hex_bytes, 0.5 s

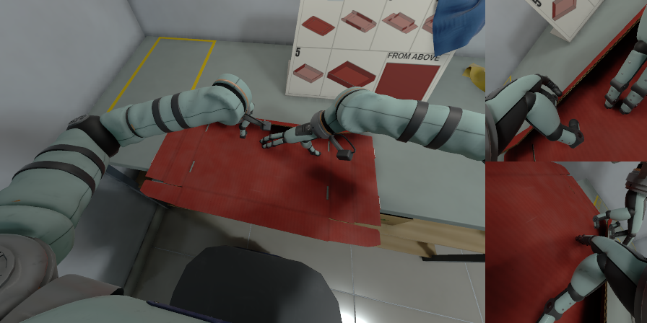R 115 464 272, 1 100 1, -97 1 23, 81, tips 13 -32 89, 20 117 86, 3 127 88. L -9 434 339, -1 100 -7, -23 -8 -97, 29, tips 13 -12 91, 13 -72 89, 3 -36 52. Base. Head 12 48. Camera 1239, -5 88 46, 100 5 0

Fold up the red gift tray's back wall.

8008008008008008000108008008008008008008008008007FF78175D800800800AB1800800800800800800800800800800800800800800
